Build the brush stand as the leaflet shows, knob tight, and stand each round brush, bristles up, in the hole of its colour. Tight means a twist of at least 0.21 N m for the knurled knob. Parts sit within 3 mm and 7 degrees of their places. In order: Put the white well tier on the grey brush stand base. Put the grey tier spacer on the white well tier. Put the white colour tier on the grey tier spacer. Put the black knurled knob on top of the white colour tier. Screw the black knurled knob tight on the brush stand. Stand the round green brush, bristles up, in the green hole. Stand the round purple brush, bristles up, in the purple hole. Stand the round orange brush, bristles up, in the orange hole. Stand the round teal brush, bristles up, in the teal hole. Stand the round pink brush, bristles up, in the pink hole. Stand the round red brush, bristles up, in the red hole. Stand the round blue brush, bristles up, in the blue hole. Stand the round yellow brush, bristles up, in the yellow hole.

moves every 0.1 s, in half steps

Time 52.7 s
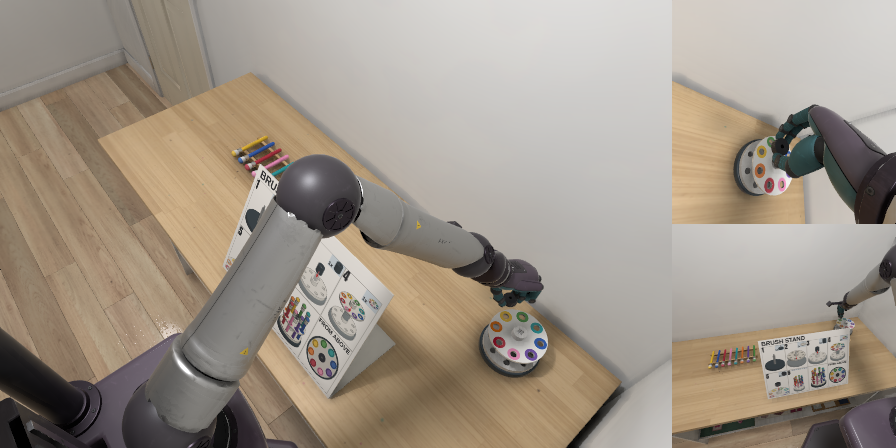C551 R596709370512598488594493532019t515529624i524563625m507563625r490543556l478542550e500601345

R554526408533552529500
R535522438523534519500
R519518464515518510500
hold
hold
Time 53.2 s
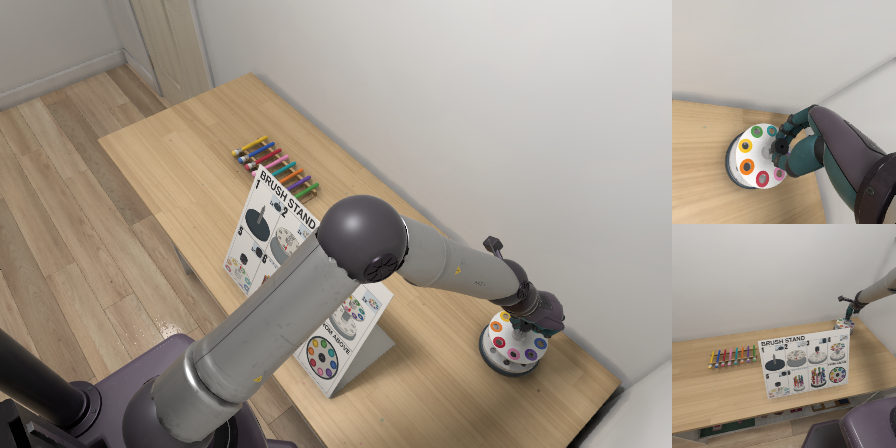C551 R601714360500600500599500513019t516529624i524563625m507563625r490543556l478542550e512603331

R500500497
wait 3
R498502499497500500500
R498504499
R498508499
R498510499497500500500
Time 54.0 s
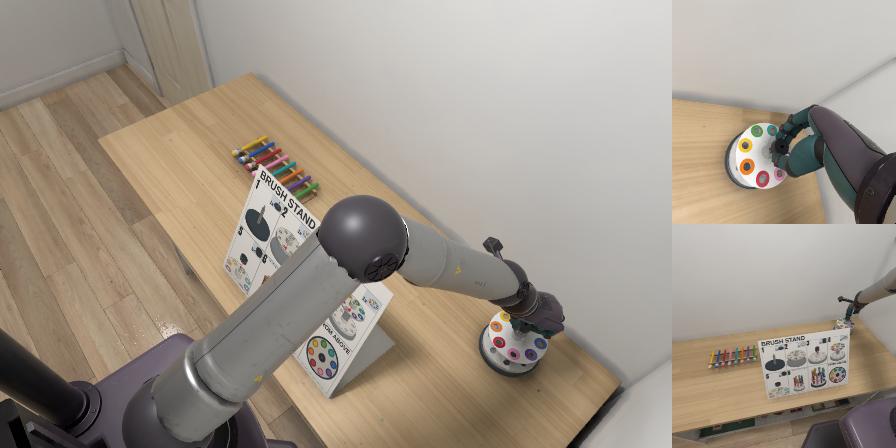C551 R601714360500600499599500513019t516529624i524563625m507563625r490543556l478542550e512603332

R498512499
R498514499
R498514499
R498512499
R498508499
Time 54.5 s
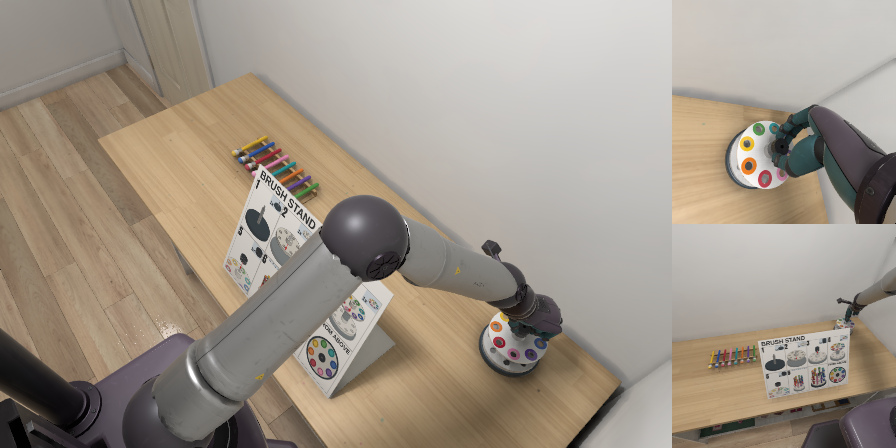C551 R601717360500600498599501513019t516529624i524563625m507563625r490543556l478542550e513605333

R498506499
hold
hold
R498498499
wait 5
R497500497500514500500
